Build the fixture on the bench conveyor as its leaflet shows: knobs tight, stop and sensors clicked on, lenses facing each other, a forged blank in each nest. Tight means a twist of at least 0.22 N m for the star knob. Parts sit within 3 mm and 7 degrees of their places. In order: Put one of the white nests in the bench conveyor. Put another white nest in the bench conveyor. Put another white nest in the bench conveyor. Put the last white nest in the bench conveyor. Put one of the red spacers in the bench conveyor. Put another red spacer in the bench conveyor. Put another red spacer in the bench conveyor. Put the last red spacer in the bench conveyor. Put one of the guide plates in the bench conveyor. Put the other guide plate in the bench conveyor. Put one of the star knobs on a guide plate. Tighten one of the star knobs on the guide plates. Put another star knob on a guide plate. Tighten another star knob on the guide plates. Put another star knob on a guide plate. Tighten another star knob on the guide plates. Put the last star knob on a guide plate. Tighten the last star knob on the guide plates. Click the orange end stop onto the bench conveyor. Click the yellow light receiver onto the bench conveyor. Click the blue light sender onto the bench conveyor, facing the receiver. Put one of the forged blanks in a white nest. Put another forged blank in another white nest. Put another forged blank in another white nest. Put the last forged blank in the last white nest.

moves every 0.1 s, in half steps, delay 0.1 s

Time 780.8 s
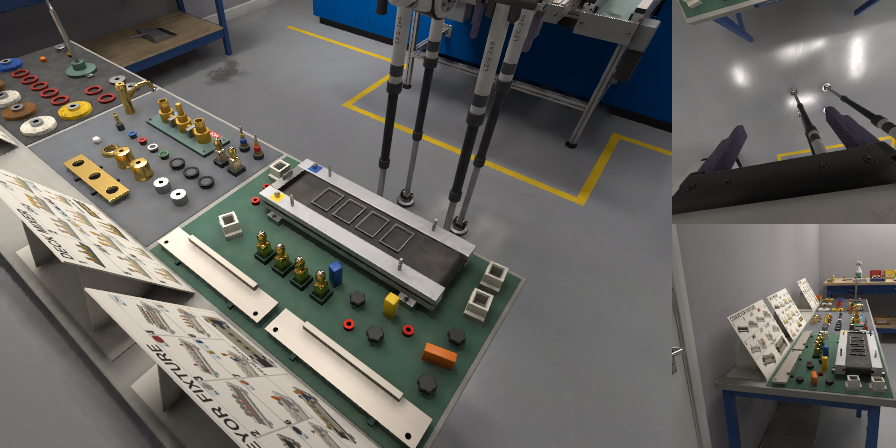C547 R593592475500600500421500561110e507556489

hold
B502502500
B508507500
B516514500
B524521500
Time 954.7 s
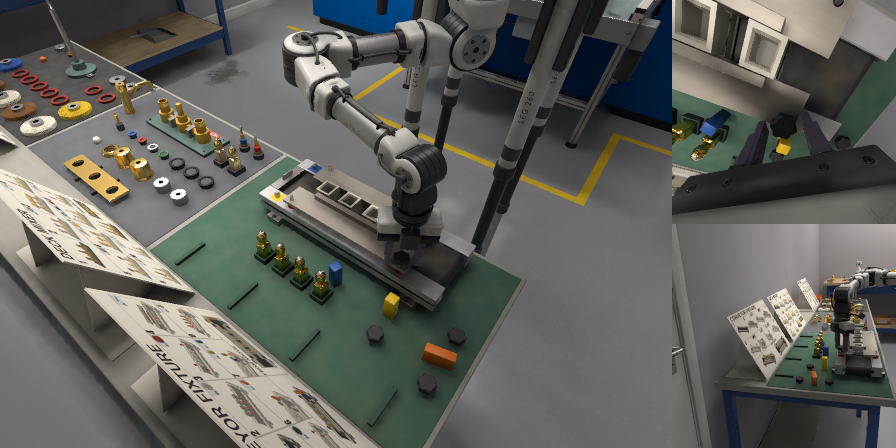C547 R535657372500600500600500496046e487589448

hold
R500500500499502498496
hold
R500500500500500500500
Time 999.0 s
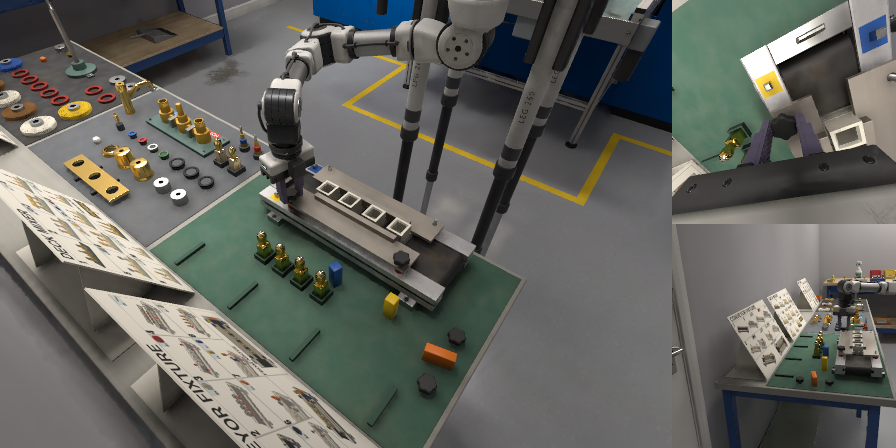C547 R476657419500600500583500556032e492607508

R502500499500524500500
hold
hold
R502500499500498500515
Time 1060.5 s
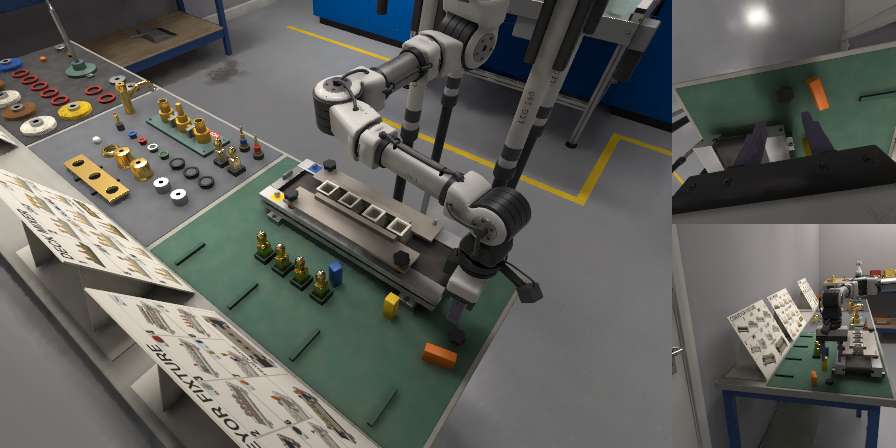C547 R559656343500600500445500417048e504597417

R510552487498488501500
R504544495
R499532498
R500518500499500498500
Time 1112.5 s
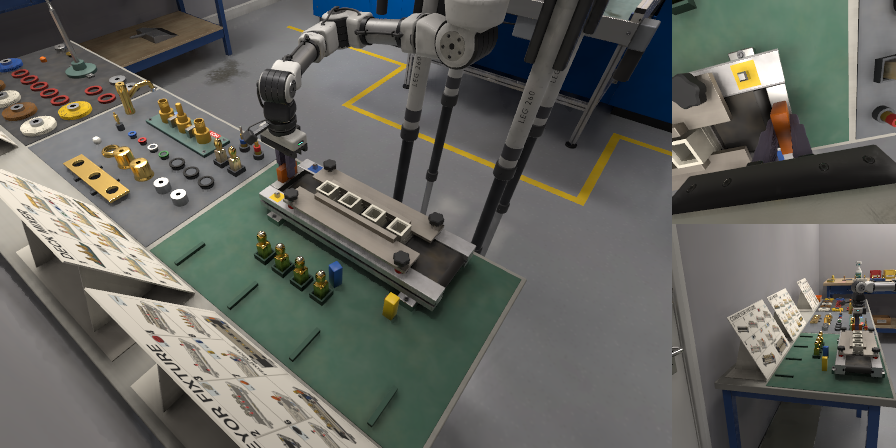C547 R471661445500600500422500563017e504605529

R503512500
R503508500
R504504499
R504500499
R503496500
R502492499
hold
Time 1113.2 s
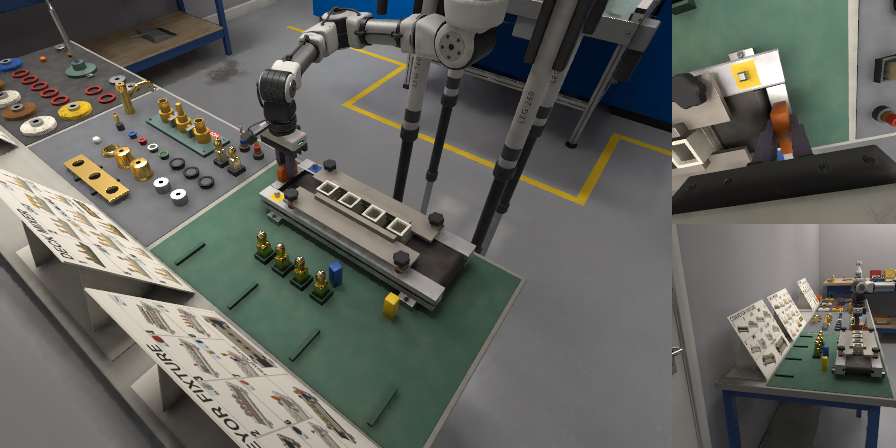C547 R471661445500600500422500563017e504605529

hold
hold
hold
R502492499
R502484499
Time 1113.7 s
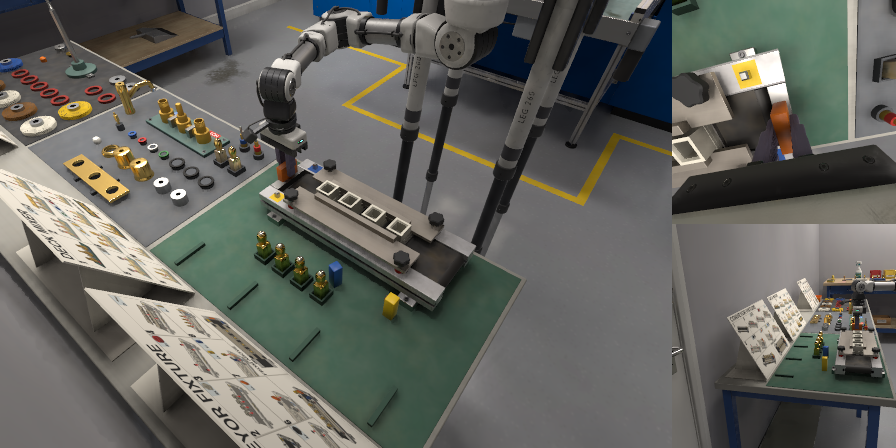C547 R471660445500600500422500563017e504604529

R502482499
R503482500
hold
R498496501
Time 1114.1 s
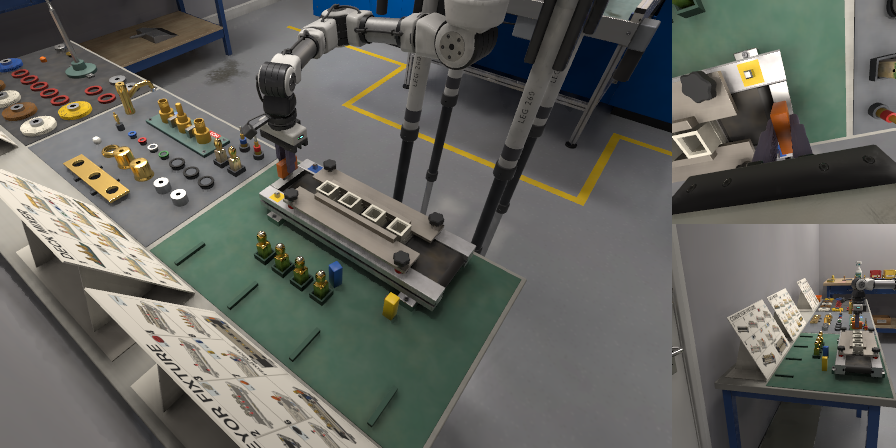C547 R472656445500600500422500563017e504603530

hold
hold
R500504500
R500506500e500494500
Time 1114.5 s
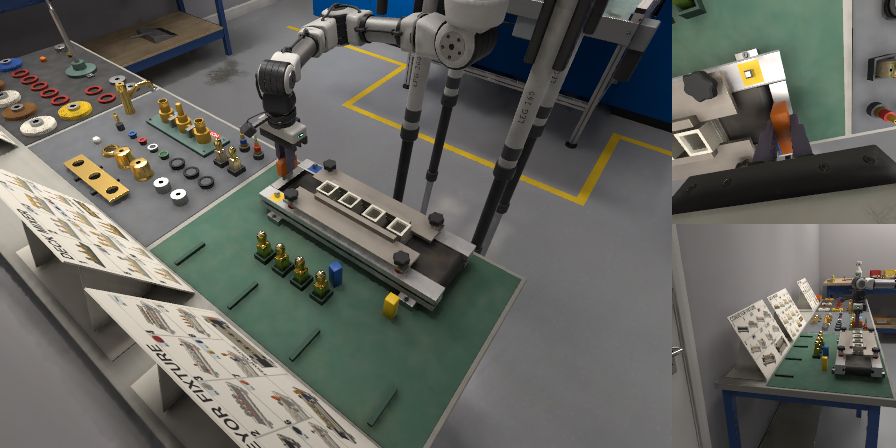C547 R472656445500600500422500563017e504603530

R500510500
R500512500
R500514500
R500514500
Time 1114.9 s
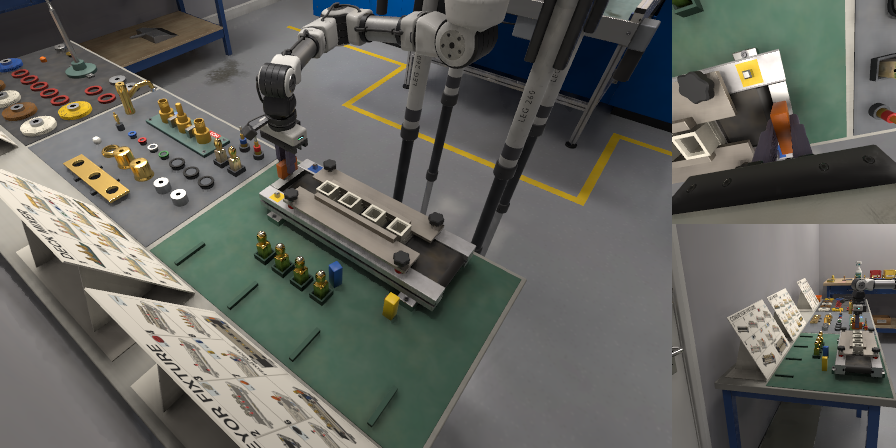C547 R471658445500600500422500563017e504602530

R500512500
R500510500
R500510500
R500510500
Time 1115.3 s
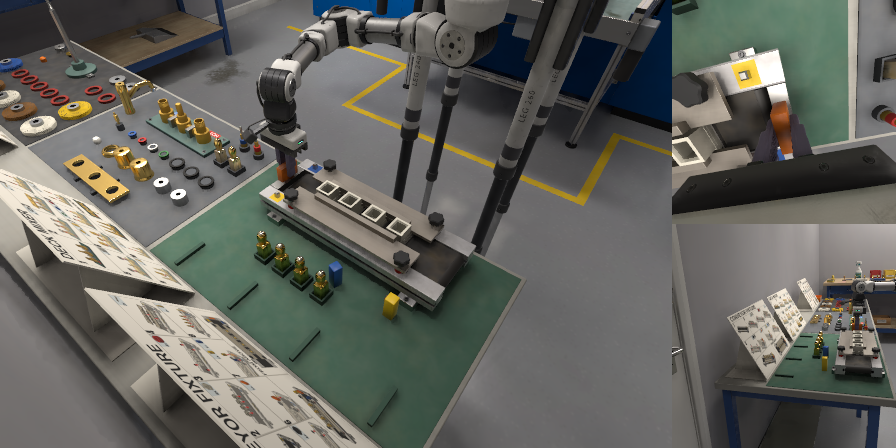C547 R471661445500600500422500563017e504604530

R501512502
R503514500
R503518500
R503522500
R503524500
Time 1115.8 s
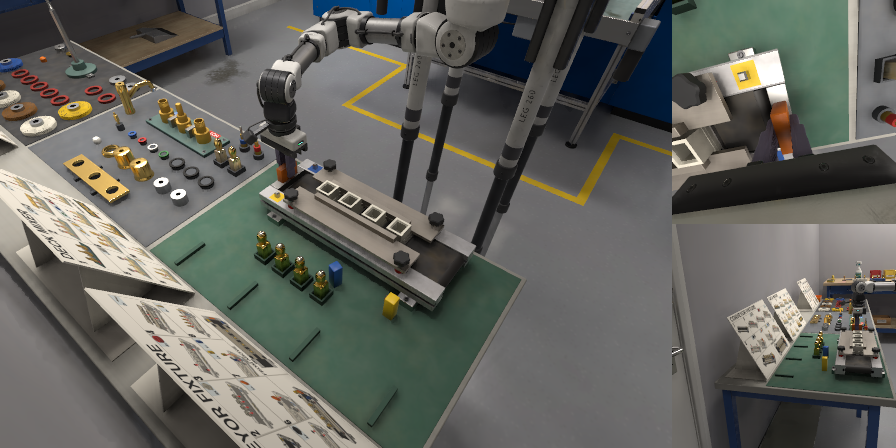C547 R471661445500600500422500563017e504604529

R501526502
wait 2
R501522502
R501518502
R501514502
R501510502
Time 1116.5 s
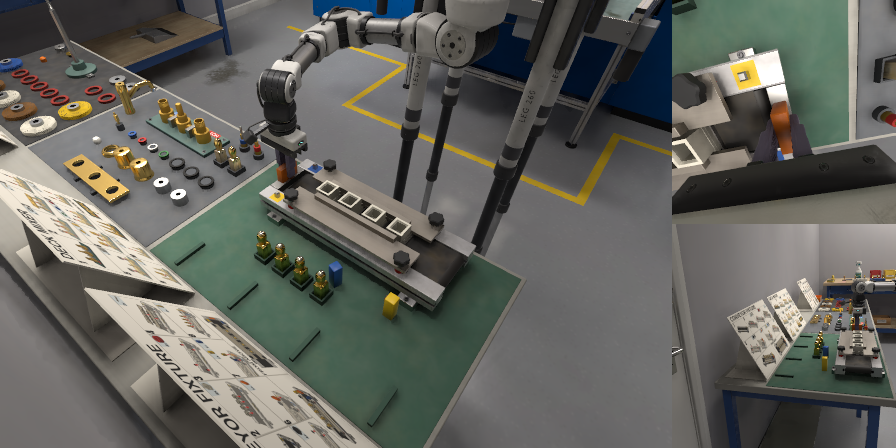C547 R471661445500600500422500563017e504604529

R501506502
R501502502
R501500502
R501498502
hold
R501496502
hold
hold
R500496500
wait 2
R500498500
R500500500500500500519
hold
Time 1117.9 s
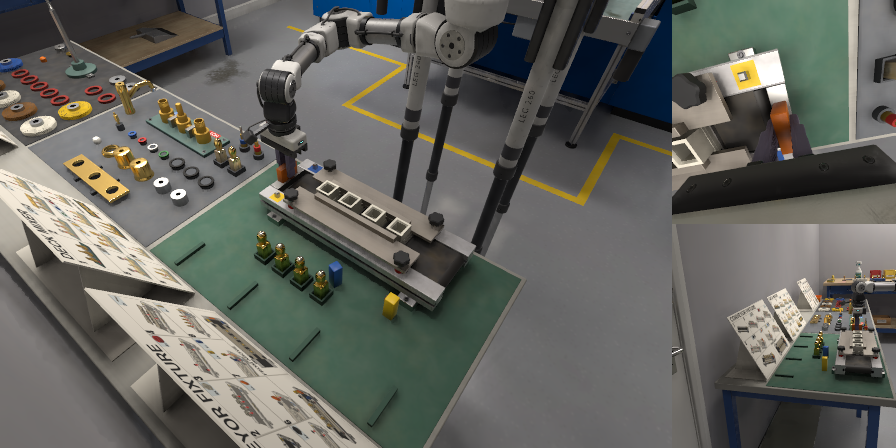C547 R471661445500600500422500563017e504604530

hold
hold
hold
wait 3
R500482500500500500505
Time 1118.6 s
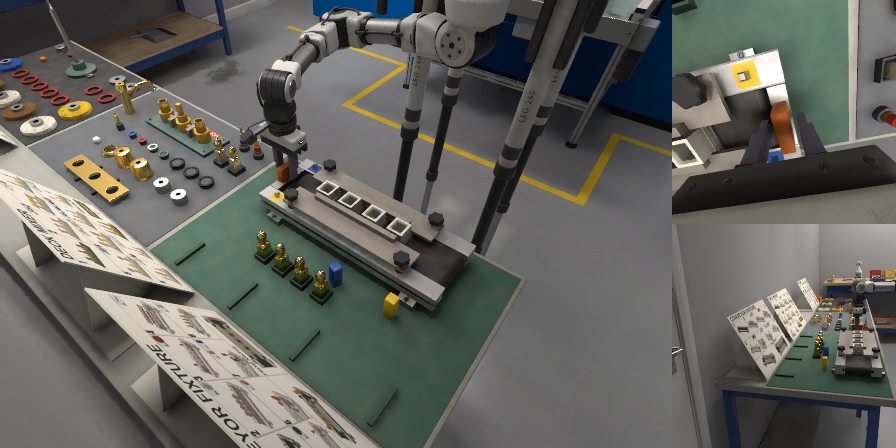C547 R471661445500600500422500563036e504604529

R500464500500500500504
R502454499e493472498
R500458497
R499474498
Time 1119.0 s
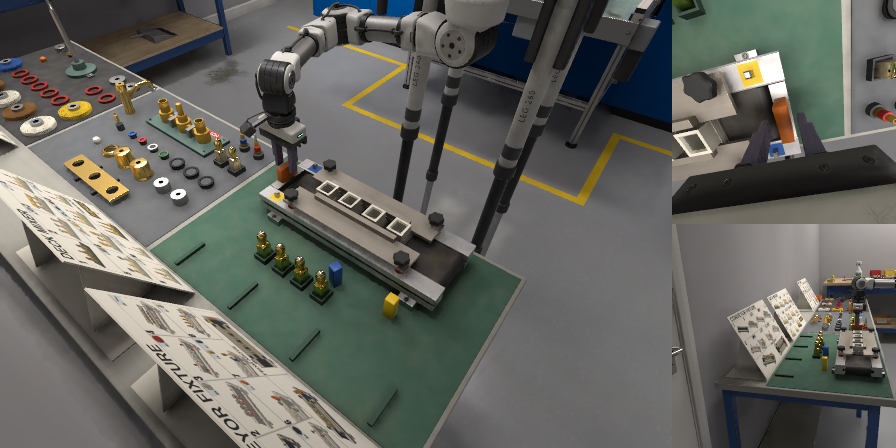C547 R471655445500600500422500563036e503601529

hold
hold
hold
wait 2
R508494484500494500500
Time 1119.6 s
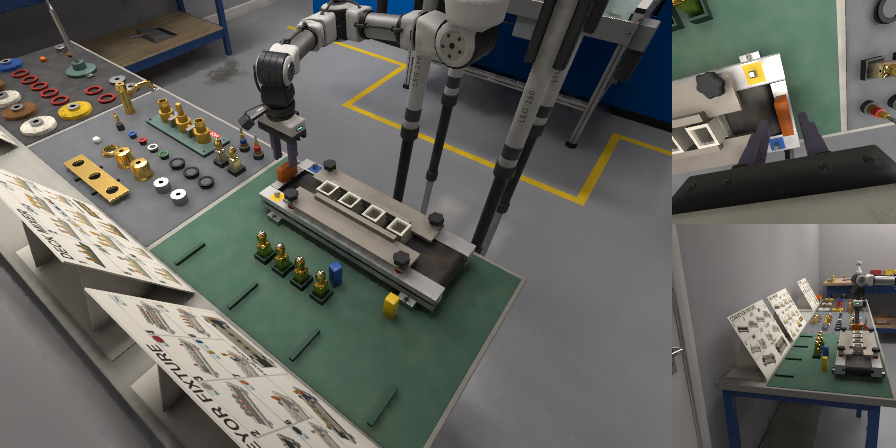C547 R471651445500600500422500563040e503599529

R516490468500486500500
R528488451502478499500
R535486441500472500500
R538490438500470500500e469490453
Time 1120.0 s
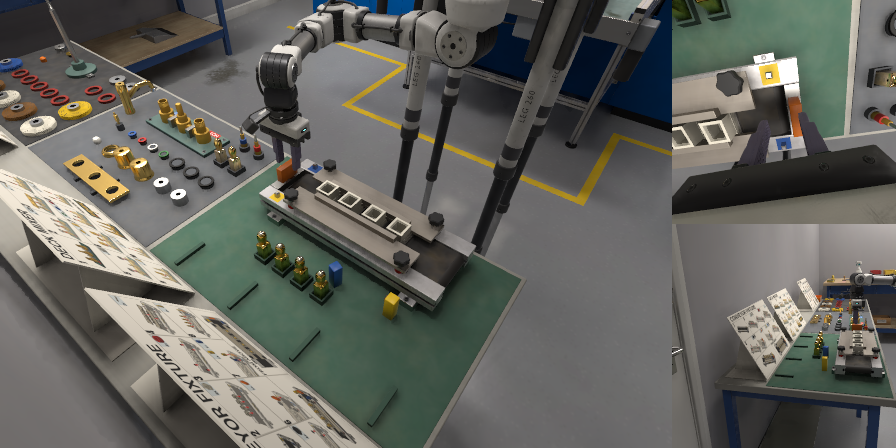C547 R474650439500600500417500555040e500599525

R539496443500470500500e473492458
R540500444500470500500e475496454
R538498444500470500500e475498451
R538498441500470500500e474498447
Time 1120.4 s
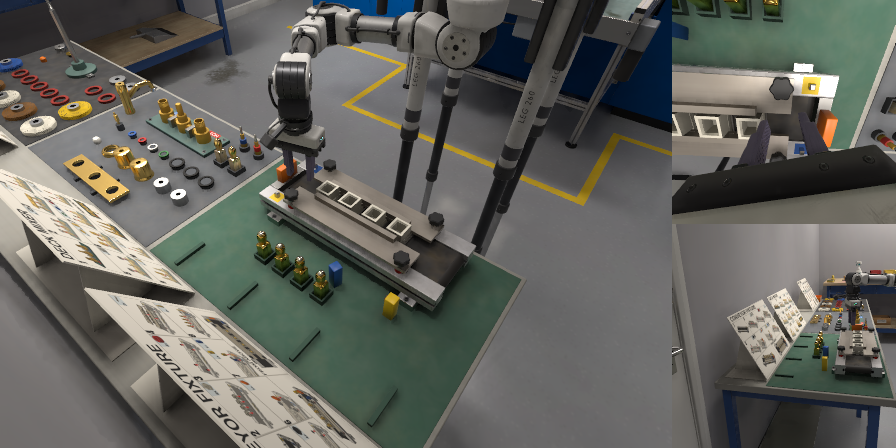C547 R484648424500600501405500532040e492597512

R538500441499470498500e476500445
R538502441499470498500e479500443
R538504441500470500500e480500440
R538502441500468500500e482498436
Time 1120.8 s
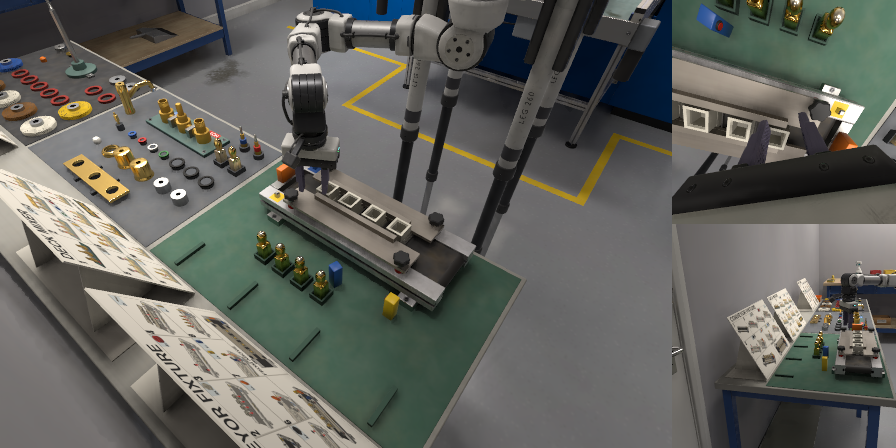C547 R491648413500600500401500513040e488597503

R538502441500468500500e484500437
R536500442498470501500e487498437
R538502444497470500500e490500437
R538502444499470498500
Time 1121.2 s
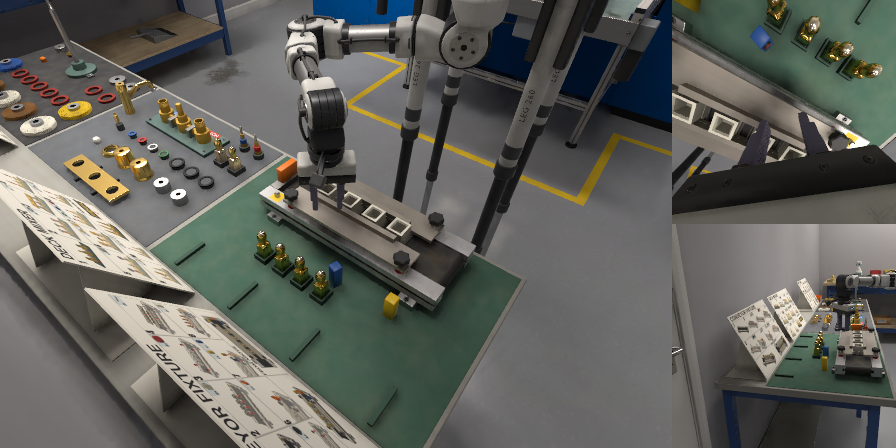C547 R499649401500600500401500490040e485597490

R536500442500470500500
R536502442500470500500
R536500442500470500500
R536500442500470500500e502494433
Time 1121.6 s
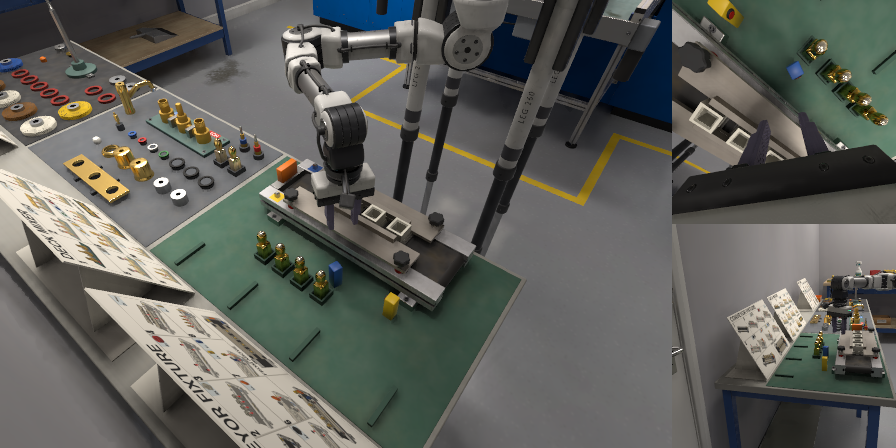C547 R507649388500600500405500468040e483597475

R536500442498470501500e505492434
R536502442498470501500e507494434
R538502441500470500500e511498432
R540500440499470498500e513498432
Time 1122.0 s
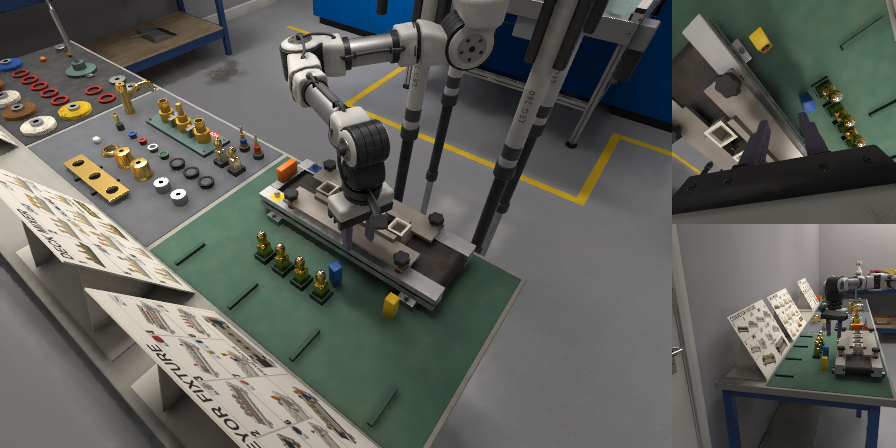C547 R515649376499600500415500448040e484596461

R541504441499470498500e516500435
R547518439500470500500e521506429
R553536437498472501500e525514428
R543548447498478501500e525522441
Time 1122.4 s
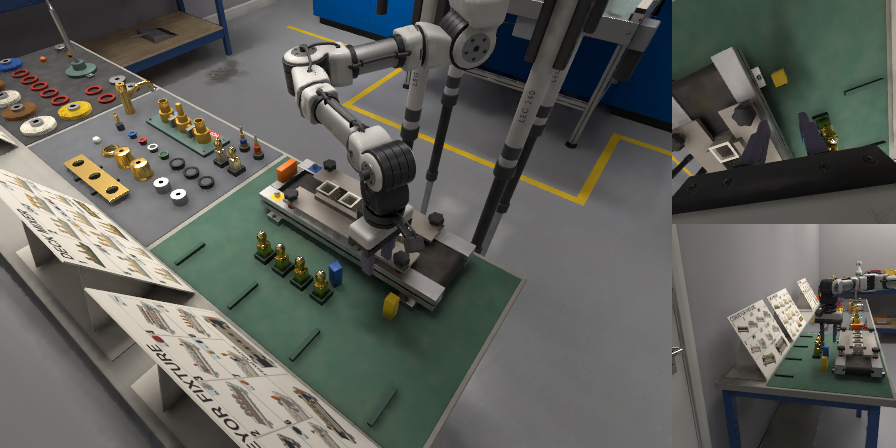C547 R523651363500600501429500430040e488596446

R526550465500486500500e518522464
R512546483
R504542495
R500538500497500500500
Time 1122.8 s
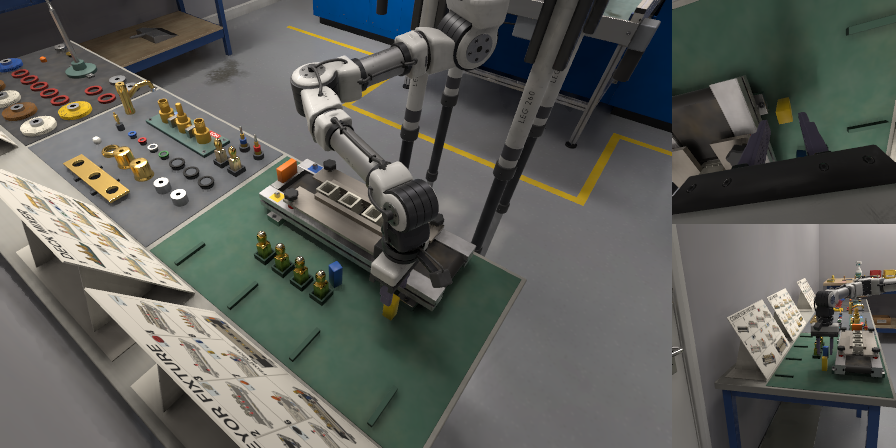C547 R530661355500600501437501422040e492600436

R498534501
R498526501
R500520500
hold
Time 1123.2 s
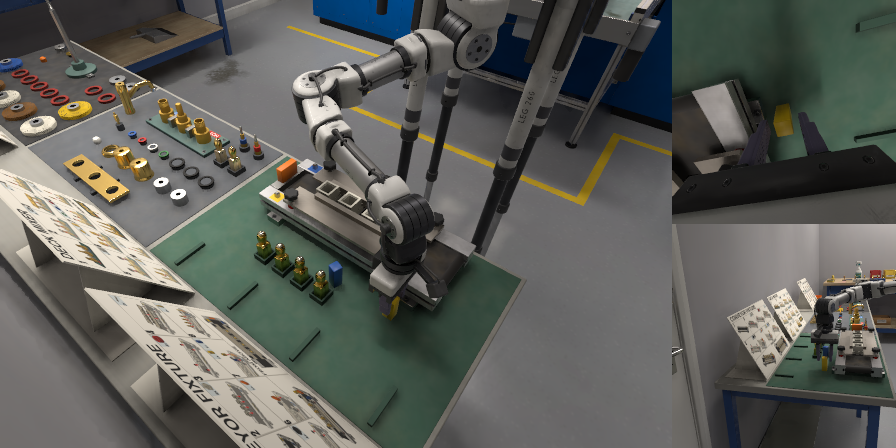C547 R530668355500600500437500422040e492605437

R500502500
hold
hold
R500500500500500500460
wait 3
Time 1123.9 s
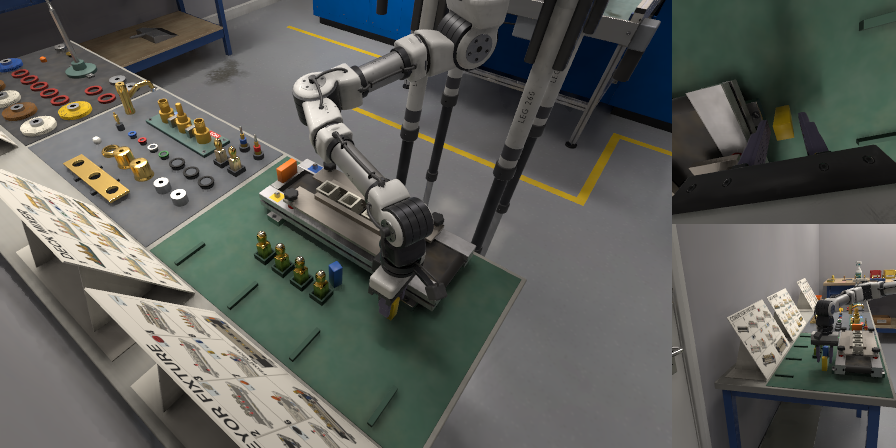C547 R530669355500600500437500422040e492605437

hold
hold
hold
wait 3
R498486501
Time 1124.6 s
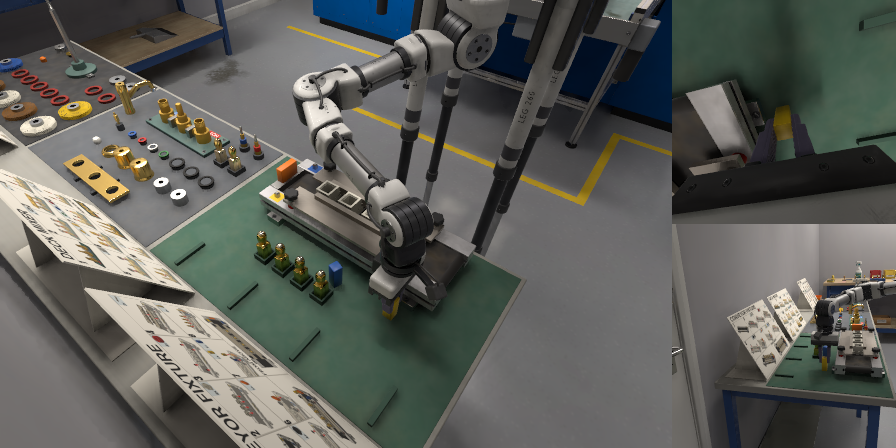C547 R530669355500600500437500422021e492605437

R498470501
R499452498e496470498
R499440498
R489432508500508500500
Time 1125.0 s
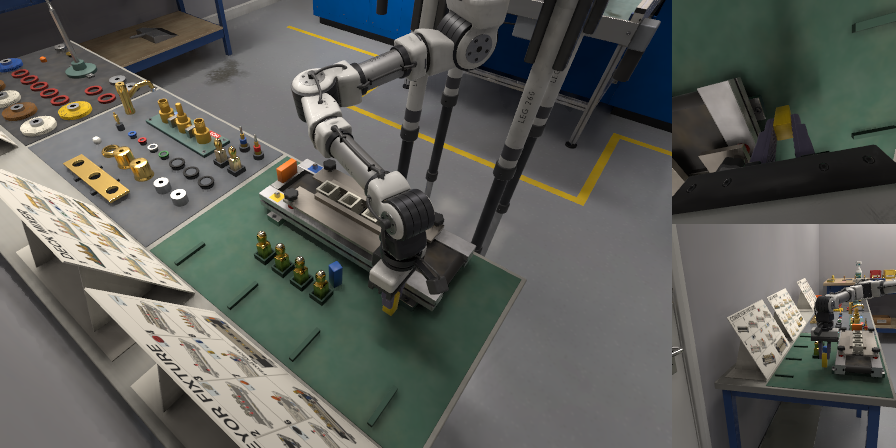C547 R530664355500600500437500422021e492602437

R479430521502520499500
R471430527502526499500
R466434531500530500500e484464535
R459452536501530502500
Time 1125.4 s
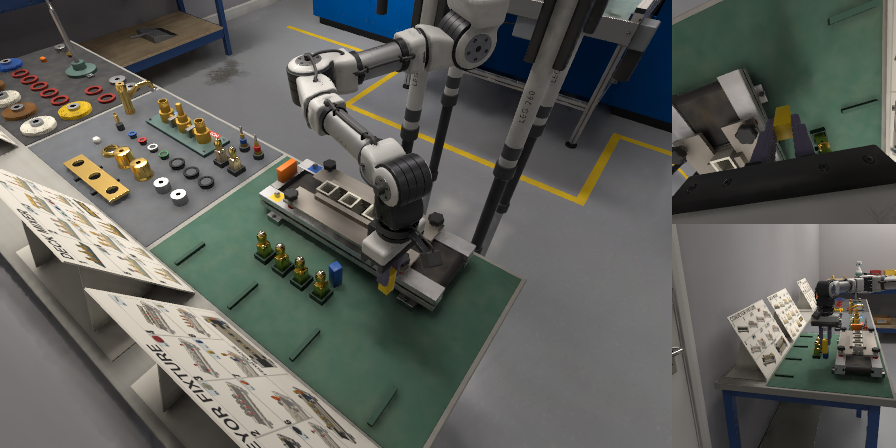C547 R526649358500600500429500430021e489596441

R453470541501530502500
R451482545502530499500
R451488548500532500500
R452492549500532500500e488494560
